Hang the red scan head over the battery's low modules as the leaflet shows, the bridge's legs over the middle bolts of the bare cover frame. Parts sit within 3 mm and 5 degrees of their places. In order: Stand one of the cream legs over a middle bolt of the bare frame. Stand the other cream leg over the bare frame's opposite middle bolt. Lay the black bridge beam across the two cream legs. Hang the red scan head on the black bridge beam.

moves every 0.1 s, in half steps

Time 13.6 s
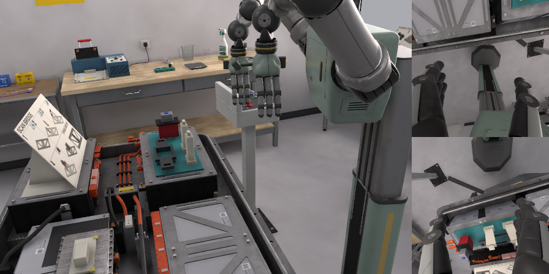C523 R529600578500600501497501400126t500425645i523574647m500574647r477574647e560505641 L539582499500600500504500600126t500576645i523426647m500426647r477426647e548504424

R502498500 L502498500
R502492500 L504494500
R502480500e498482498 L504480500e500482500
R504464500e496466498 L502464500e498466500
R504458498e496458498 L502460500e496458500
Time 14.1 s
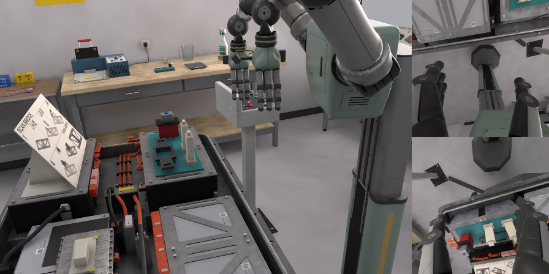C523 R529595578500600501497501400126t500425645i523574647m500574647r477574647e561501642 L539576499500600501504499600126t500576645i523426647m500426647r477426647e549499424

R504468500e494466499 L504468498e496468500
R502482500e496482498 L504482498e496482500
L502494500
hold
hold
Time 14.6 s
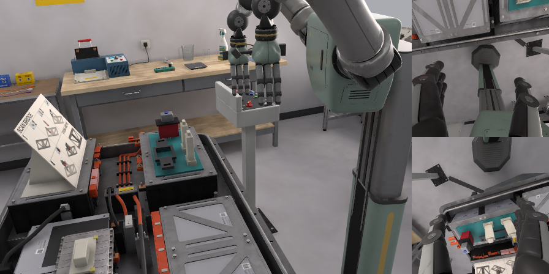C523 R529592578501600501497501400126t500425645i523574647m500574647r477574647e560497641 L539573499500600500504500600126t500576645i523426647m500426647r477426647e548495424

hold
hold
B502505505
B505517516
B509532528
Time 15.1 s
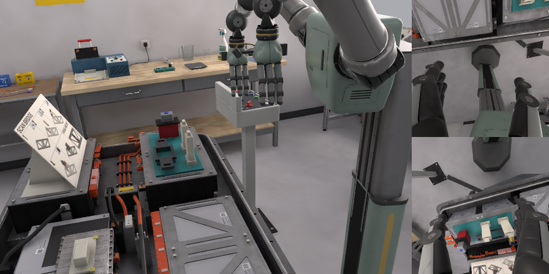C523 R526592573500600500500500400126t500425645i523574647m500574647r477574647e557497637 L539573495500600499501501600126t500576645i523426647m500426647r477426647e549495419

B512544539
B515552546
B515554548
B514550545
B511540537
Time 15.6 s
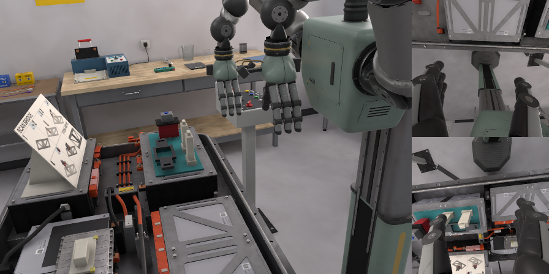C523 R512591524501600502517502401126t500425645i523574647m500574647r477574647e532497599 L537574449500600501484499599126t500576645i523426647m500426647r477426647e561495383

B507527525
B503513512
hold
hold
hold
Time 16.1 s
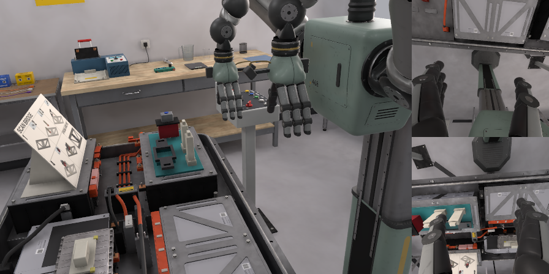C523 R512591520500600500520500402126t500425645i523574647m500574647r477574647e528497589 L540573446500600500481500598126t500576645i523426647m500426647r477426647e565494374

hold
hold
hold
hold
hold
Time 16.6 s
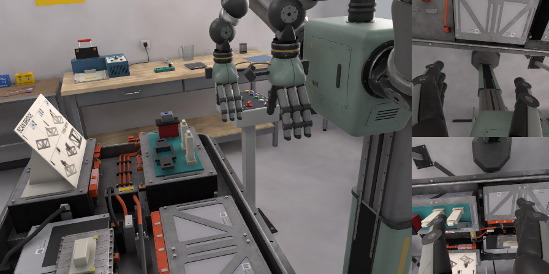C523 R511591518500600501520501402126t500425645i523574647m500574647r477574647e527497588 L539573444500600501480499598126t500576645i523426647m500426647r477426647e565495373

hold
E499500
E486501
E460503
E433504
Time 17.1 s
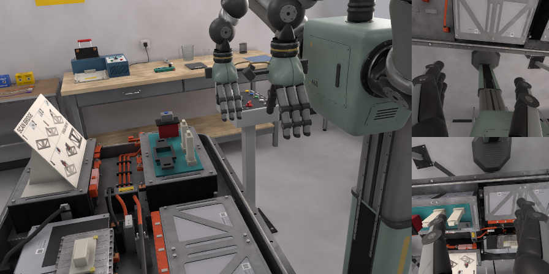C523 R511592518500600501520501402126t500425645i523574647m500574647r477574647e527497588 L539573444500600500481500598126t500576645i523426647m500426647r477426647e565495373

E419505
E426505
E451503
hold
hold
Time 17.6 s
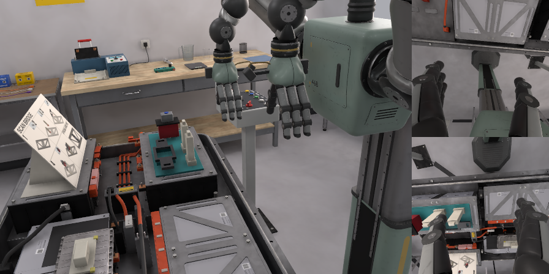C523 R511592519500600501520501402126t500425645i523574647m500574647r477574647e527497588 L539573444500600500481500598126t500576645i523426647m500426647r477426647e565495373

hold
hold
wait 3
R501498502
R498496507501500502500
R491492513499502504500
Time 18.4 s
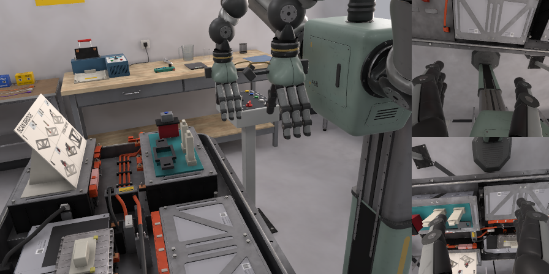C523 R511591519500600501520501402126t500425645i523574647m500574647r477574647e527497588 L539573444500600500481500598126t500576645i523426647m500426647r477426647e565495373

R485490521499502504500e517498516
R480488528499502504500e522496521
R476486535498504507500e529496525
R474484542498504509500e533498531
R473482546498502509500e536502534
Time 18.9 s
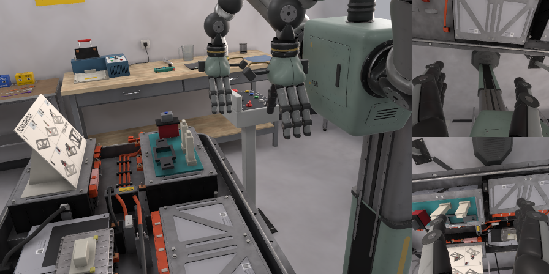C523 R504588527495600499518500402126t500425645i523574647m500574647r477574647e535496595 L539573444500600500481500598126t500576645i523426647m500426647r477426647e565495373

R472480553497502511500e541506539
R471480557495504512500e546510542
R472480561494504510500e548514543
R475482564494502510500e548520543
R480486565494500510500e548526543
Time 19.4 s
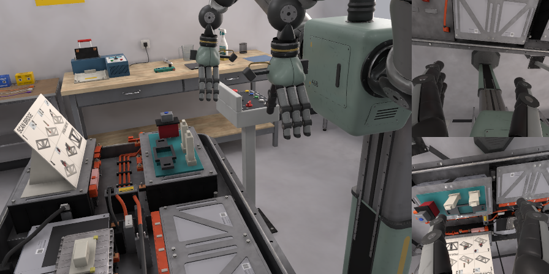C523 R496583542486599493516496401126t500425645i523574647m500574647r477574647e547500608 L539573444500600500481500598126t500576645i523426647m500426647r477426647e565495373

R482490565494498510500e547534546
R485496560492496510500e544542542
R487504555492496508500e540548541
R490508548492494508500e534552537
R494514539490490509500e529558534
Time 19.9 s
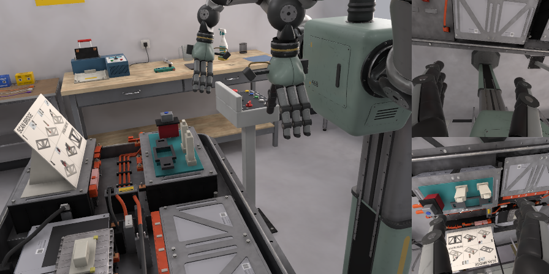C523 R490584558478596484520488403126t500425645i523574647m500574647r477574647e560514621 L539573445500600500481500598126t500576645i523426647m500426647r477426647e565495373

R493520531490486509500e523564531
R494526518489482507500e513566526
R494530508491480506500e503566520
R493532498491478506500e496566516
R493532487492476508500e488568509
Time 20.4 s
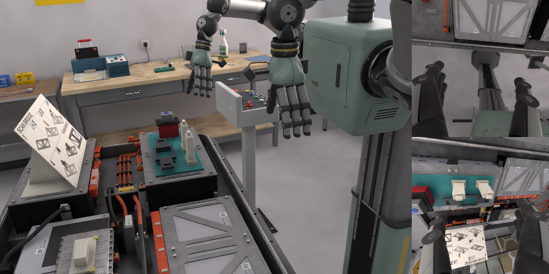C523 R488590562476593471536481409126t500425645i523574647m500574647r477574647e563533628 L539573445500600500481500598126t500576645i523426647m500426647r477426647e565495373

R492532477494472508500e479564506
R492532469496470507500e467562500
R492530463496470509500
R491526457496470509500e463552491 Le498500501
R492522454498468509500e458552488
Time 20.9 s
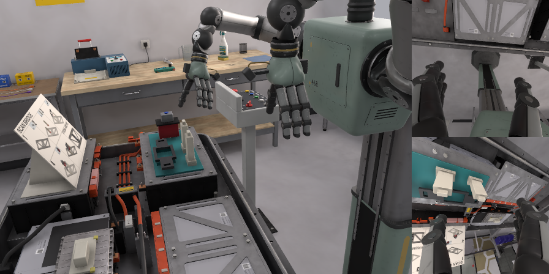C523 R485599555480589459561479423126t500425645i523574647m500574647r477574647e556548628 L539573445500600500480500598126t500576645i523426647m500426647r477426647e565495373

R489518451501466510500e450546484
R492516453500468508500e450534482
R494512454503470510500e458526482
R495510458503474510500e458518482
R496508462502476508500e460514481
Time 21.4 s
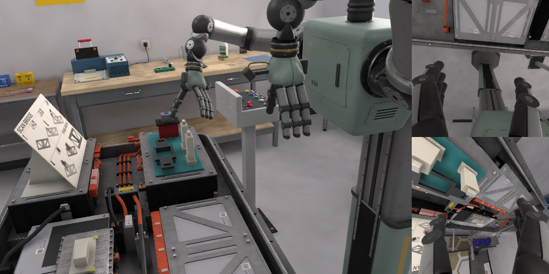C523 R482604541486588454584486447126t500425645i523574647m500574647r477574647e544556623 L539573445500600500481500598126t500576645i523426647m500426647r477426647e565495373

R498504468504478507500e469512483
R499504471504480507500e471506485
R500502477503484505500e474502486
R500500484503488503500
R501500487501492504500
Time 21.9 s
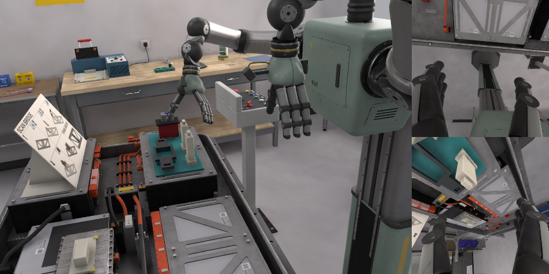C523 R481606534489588454592492462126t500425645i523574647m500574647r477574647e537558619 L539573445500600500481500598126t500576645i523426647m500426647r477426647e565495373

R502500491
R503498495501498502500
hold
hold
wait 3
R505496497
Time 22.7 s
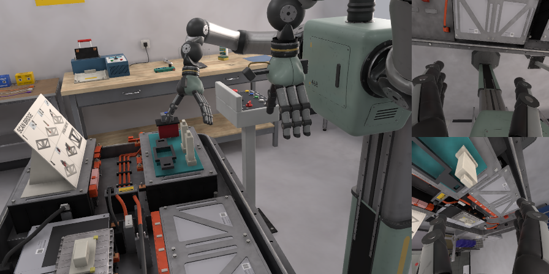C523 R481606533489588454593493464126t500425645i523574647m500574647r477574647e536558619 L539573445500600500481500598126t500576645i523426647m500426647r477426647e565495373

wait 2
R503498497
hold
Rt500501500i500499500m500499500r500499500
R502500499502498499500t500504500i500496500m500496500r500496500 L504500493
R502500501506494500500t500508500i500492500m500492500r500492500e488494493 L506500484e516496492
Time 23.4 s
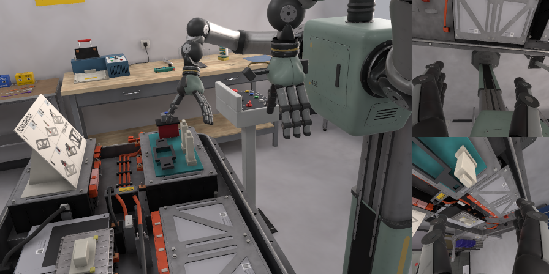C523 R481606533489588454593493464126t500425645i523573647m500573647r477573647e536558619 L539573445500600500481500598126t500576645i523426647m500426647r477426647e566495373

R502502506513486501500t500510500i500490500m500490500r500490500e479482489 L509498471e535492483
R503506510518480499500t500510500i500490500m500490500r500490500e471468485 L512498460e547494475
R503508510521476501500t500508500i500490500m500490500r500490500e468454481 L513500447e556500471
R501508510523474500500t500507499i500489499m500489499r500489499e470446481 L515500440e555506467
R499508513523474502500t500506499i500489499m500489499r500489499e469442475 L516498436e561510466
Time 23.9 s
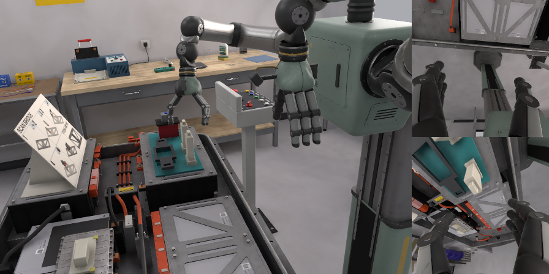C523 R481608536496595468598498483100t500439646i523556647m500556647r477556647e529548615 L542573433500600501480499598126t500576645i523426647m500426647r477426647e579495366

R498508515525474502500t500506500i500489500m500489500r500489500e470442473 L517498430e559518464
R500510516525472502500t500507499i500495500m500495500r500495500e469444469 L517498430e550528462
R500510516527470501500t500508499i500495500m500495500r500495500e468446465 L517500431e547530467
R502510514525472500500t500509500i500497500m500497500r500497500e470452464 L515500438e541524475
R501510512523476500500t500502500i500496500m500496500r500496500e474460465 L511498448e537514484
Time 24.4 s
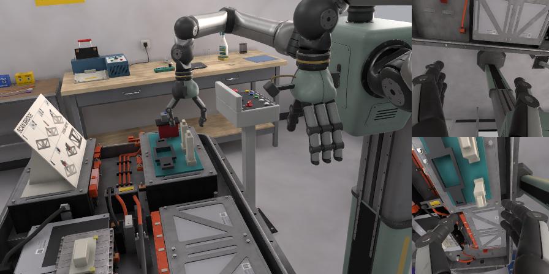C523 R480611541500599488600501507081t500447645i523547646m500547646r477547646e522534607 L545574416500600501481499598126t500576645i523426647m500426647r477426647e595502357

R501508512519482501500t500514500i500490500m500490500r500490500e480468472 L509498463e531502494
R503504510513488501500t500501500i500499500m500499500r500499500e486478479 L508498475e524498498
R502500506506492500500t500503500e493486487 L507498488500500500500e513496501
hold
R502500501
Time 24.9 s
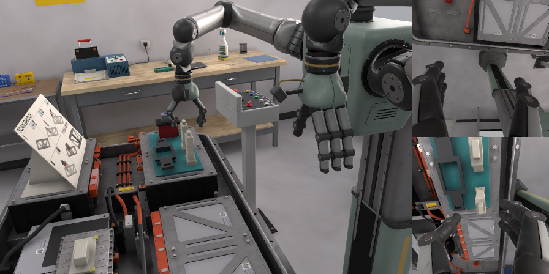C523 R479612544500600500598500520071t500454645i523543646m500543646r477543646e520528603 L547573408500600501480499598126t500576645i523426647m500426647r477426647e601503355

hold
Ri500501500m500501500r500501500
hold
hold
L506498500
hold
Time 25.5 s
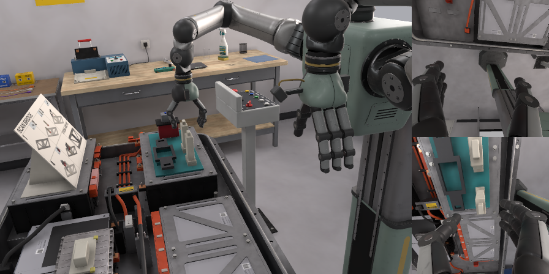C523 R479612544500600500598500520073t500454645i523544646m500544646r477544646e520528603 L547573408500600501480499598126t500576645i523426647m500426647r477426647e601503355

hold
R502500501 L502498499
R502506501
R504516501500498500500t500501500i500498500m500498500r500498500e499496498
R504528501t500505500i500495500m500495500r500495500e499492496
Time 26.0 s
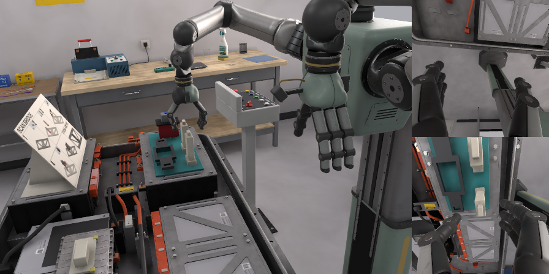C523 R480615544501600500598499521072t500454645i523544646m500544646r477544646e520528603 L547573408500600501480499598126t500576645i523426647m500426647r477426647e601503355

R504538501500498500500t500508500i500491500m500491500r500491500e494496491
R504544501t500511500i500489500m500489500r500489500e492504494
R502544501t500512500i500488500m500488500r500488500
R502532501t500512500i500488500m500488500r500488500
R502522501t500512500i500490500m500490500r500490500
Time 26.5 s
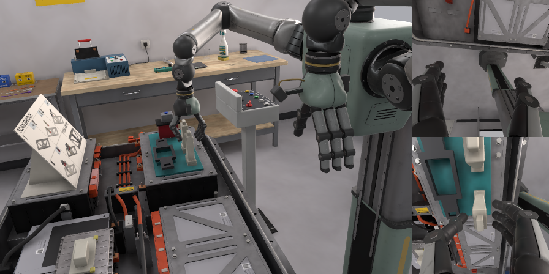C523 R480625544501600500598499522046t500466645i523530647m500530647r477530647e518530601 L547573408500600501480499598126t500576645i523426647m500426647r477426647e601503355

R502510501t500505499i500498500m500498500r500498500
Rt500501500i500499500m500499500r500499500
Rt500502500i500498500m500498500r500498500
Rt500506500i500494500m500494500r500494500
Rt500509500i500491500m500491500r500491500
Rt500511500i500490500m500490500r500490500
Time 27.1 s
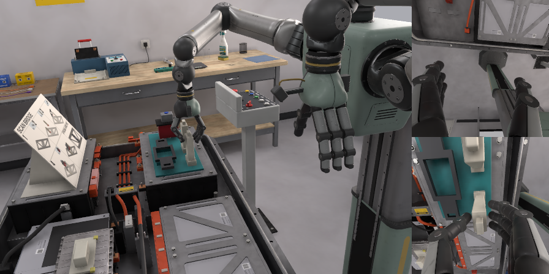C523 R480627544501600500598499521028t500476645i523521647m500521647r477521647e518530602 L547573408500600501480499598126t500576645i523426647m500426647r477426647e601503355

Rt500504499i500498500m500498500r500498500
Rt500509497i500496499m500496499r500496499
Rt500515494i500493497m500493497r500493497
Rt500516494i500492497m500491497r500492497
Rt500516494i500491497m500490497r500491497
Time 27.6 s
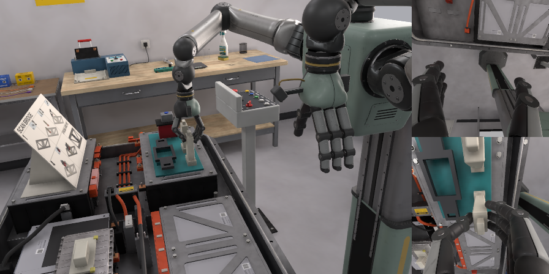C523 R480627544501600500598499521019t500481644i523517646m500518646r477517646e518530602 L547573408500600501480499598126t500576645i523426647m500426647r477426647e601503355

Rr500491497
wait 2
R502492499
R502484499
R502474493
R503468487
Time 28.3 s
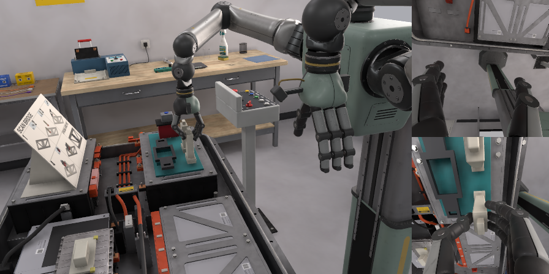C523 R480623543501600500598499521019t500481644i523517646m500518646r477517646e518529601 L547573408500600501480499598126t500576645i523426647m500426647r477426647e601503355

R499468471
R497472455
R495474441e472464449
R494476427e469456438
R492484415e460474426
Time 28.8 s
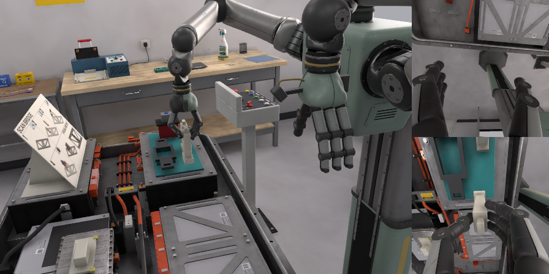C523 R478617528501600501598499521019t500481644i523517646m500518646r477517646e513522591 L547573408500600501480499598126t500576645i523426647m500426647r477426647e601503356

R491492403e456486418
R490500399e457492412
R489502395e459498407
R490506397498498499500e463506406
R490508397e469508405
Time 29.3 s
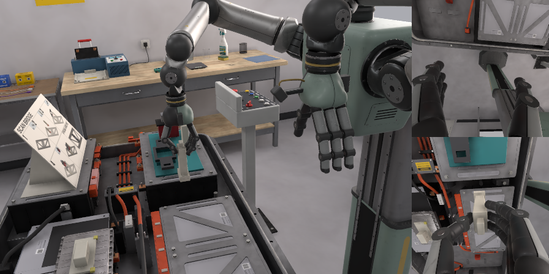C523 R475618500502600500598498522019t500481644i523517646m500518646r477517646e502520567 L547573408500600501480499598126t500576645i523426647m500426647r477426647e601503355

R492514399
R492520399
R491526403
R490530407
R491534409
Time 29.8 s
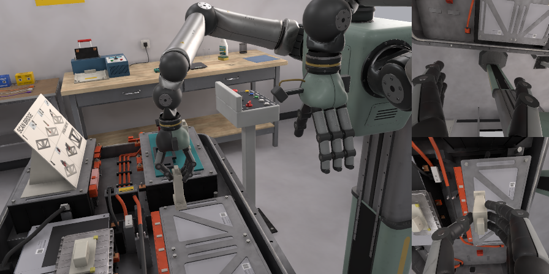C523 R472624475502600500598498522019t500481644i523517646m500518646r477517646e497526540 L547573407500600501480499598126t500576645i523426647m500426647r477426647e601503355

R491538409500500500500
R492540415
R493540423
R494538437
R495536450
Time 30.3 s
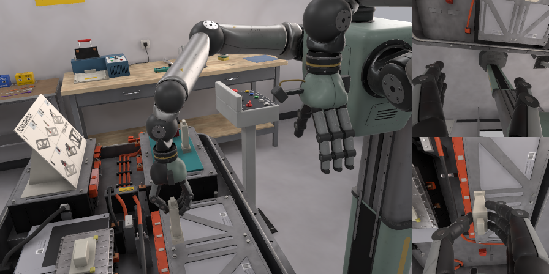C523 R470637451502600501597498522019t500481644i523517646m500518646r477517646e500536515 L547573407500600501480499598126t500576645i523426647m500426647r477426647e601503355

R497528466
R500520477
R501512487
R501510498
R501504502
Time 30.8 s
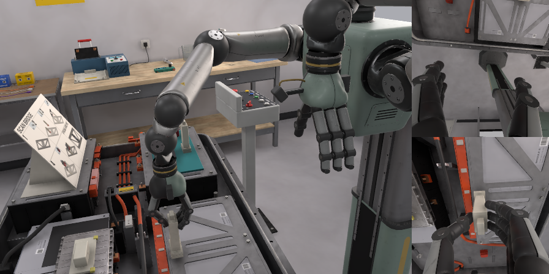C523 R469642446502600501597498522019t500481644i523517646m500518646r477517646e503542506 L547573408500600501480499598126t500576645i523426647m500426647r477426647e601503356

hold
hold
hold
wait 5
R502496506
hold
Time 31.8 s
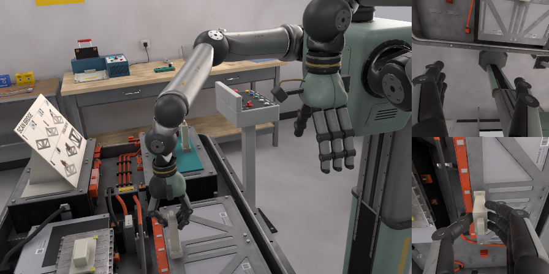C523 R469642446501600501598498522019t500481644i523517646m500518646r477517646e503542506 L547573407500600501480499598126t500576645i523426647m500426647r477426647e601503355

R503496505
hold
hold
R501498504
R499498504
R498500507
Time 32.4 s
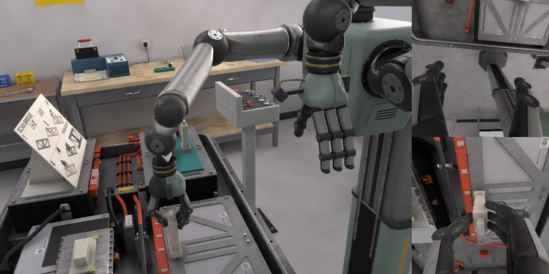C523 R469642446501600501598498522019t500481644i523517646m500518646r477517646e502542507 L547573407500600501480499598126t500576645i523426647m500426647r477426647e601503355

R496500507
R496500507
R499502504
R501506504t500515494m500490496
R503506503
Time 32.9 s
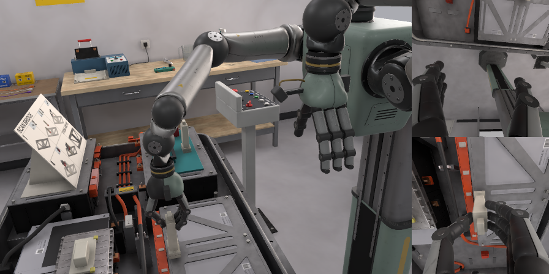C523 R468643447502600501597498522019t500481644i523517646m500518646r477517646e502543507 L547573408500600501480499598126t500576645i523426647m500426647r477426647e601503355

R503506503
R503506503
R503506503
hold
hold
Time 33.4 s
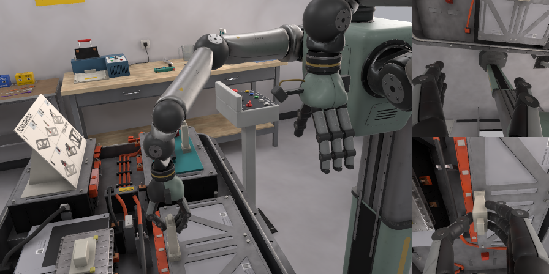C523 R468645447501600501597498522019t500481644i523517646m500517646r477517646e502544506 L547573408500600501480499598126t500576645i523426647m500426647r477426647e601503355

hold
R501498504t500508498i500496499m500495499r500496499
Rt500499500i500499500m500499500r500499500
R503498503i500501500m500501500r500501500
hold
Rt500500499i500501500m500501500r500501500
Rt500499500i500501500m500501500r500502500
Rt500495500i500505500m500505500r500506500
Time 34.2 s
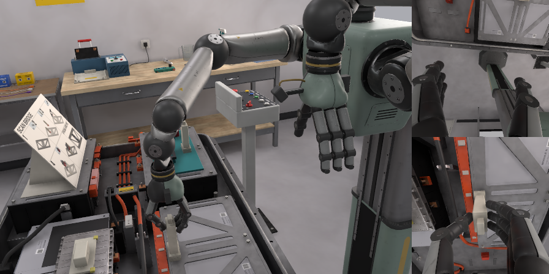C523 R468645447501600501597498522023t500479644i523519647m500519647r477519647e503544506 L547573408500600501480499598126t500576645i523426647m500426647r477426647e601503355

Rt500494500i500507500m500506500
Rt500496500i500505500m500504500r500504500
hold
hold
hold
R503486503t500496500i500503500m500504500r500504500
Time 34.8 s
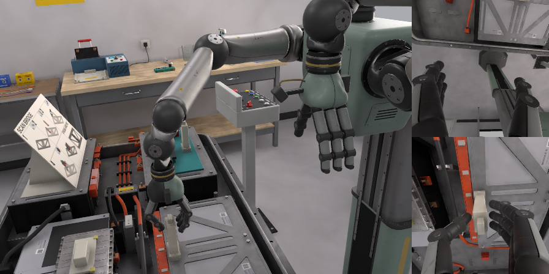C523 R468645447501600501597498522032t500474645i523525647m500524647r477524647e503544506 L547573408500600501480499598126t500576645i523426647m500426647r477426647e601503355

R503468503t500495500i500504500m500505500r500505500
R503442503i500504500
R504422507
R504420524
R506430546
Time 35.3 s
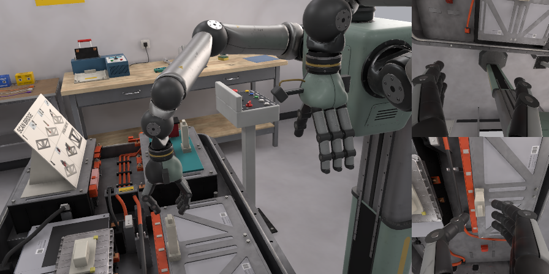C523 R468630448501600500598499522042t500470645i523529647m500529647r477529647e502534511 L547573407500600501480499598126t500576645i523426647m500426647r477426647e601503355

R506452577
R507470599
R508478611
R510480609
R511480607e502476597
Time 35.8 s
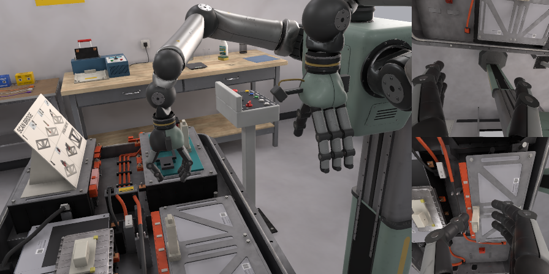C523 R469621474501600500598499522042t500469645i523529647m500529647r477529647e497526538 L547573408500600501480499598126t500576645i523426647m500426647r477426647e601503355

R509478607
R511480605
R509480607500500500500e523472587
R508480610e530466585
R510480611e533480587
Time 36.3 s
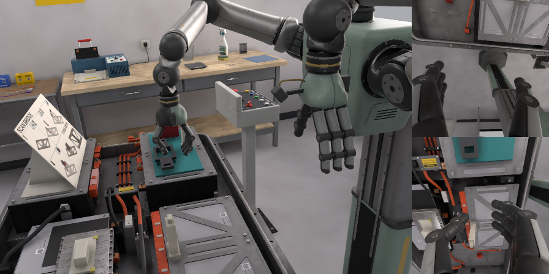C523 R471616503501600500598499522042t500469645i523529647m500529647r477529647e502518565 L547573408500600501480499598126t500576645i523426647m500426647r477426647e601503355

R510482609e534492584
R509484607
R509486607
R510488609
R508490611502502501500
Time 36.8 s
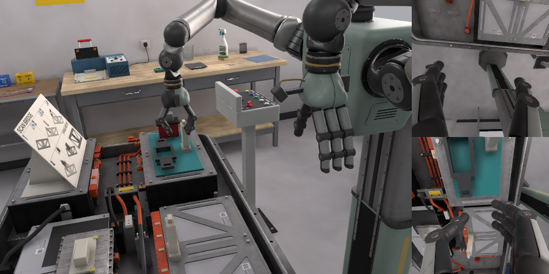C523 R472612529501600500598499522042t500469645i523529647m500529647r477529647e513518590 L547573408500600501480499598126t500576645i523426647m500426647r477426647e601503355

R510494609e550506566
R510498609
R509500605
R507502599
R507504589
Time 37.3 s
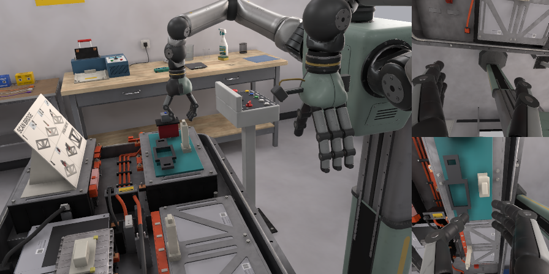C523 R474612562501600500598499521042t500469645i523529647m500529647r477529647e528523608 L547573408500600501480499598126t500576645i523426647m500426647r477426647e601503355

R506504563
R506502538
R502500516
hold
hold
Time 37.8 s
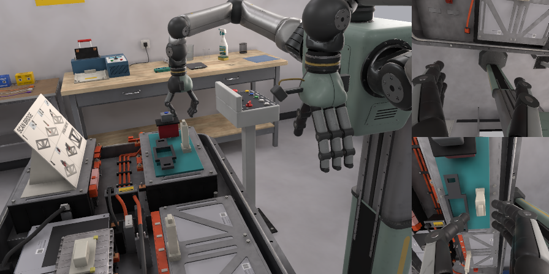C523 R474613572501600500598499521042t500469645i523529647m500529647r477529647e532527613 L547573408500600501480499598126t500576645i523426647m500426647r477426647e601503355

hold
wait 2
R504498499
R503498497
hold
hold
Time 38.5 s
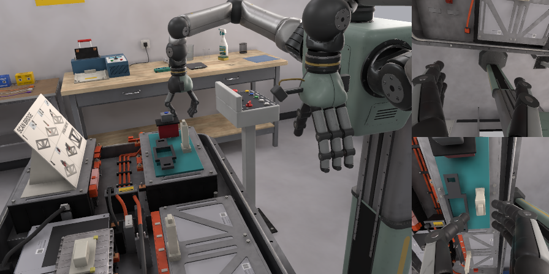C523 R474613571501600500598499521042t500469645i523529647m500529647r477529647e532526612 L547573408500600501480499598126t500576645i523426647m500426647r477426647e601503355

hold
R503506497
R505516497t500501500i500498500m500498500r500498500
R504528499t500504500i500495500m500495500r500495500
R504538499e490506494
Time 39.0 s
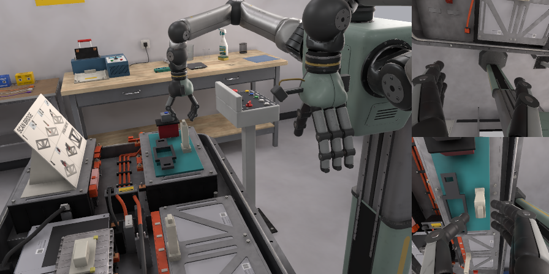C523 R474618571501600500598499521038t500471645i523526647m500526647r477526647e531528612 L547573408500600501480499598126t500576645i523426647m500426647r477426647e601503355

R504544499t500504500i500496500m500496500r500496500
R502540499r500499500
R502530501t500508498i500496499m500496499r500496499
R502520501t500502500i500499500m500499500r500499500
Rt500504499i500497499m500497499r500497499
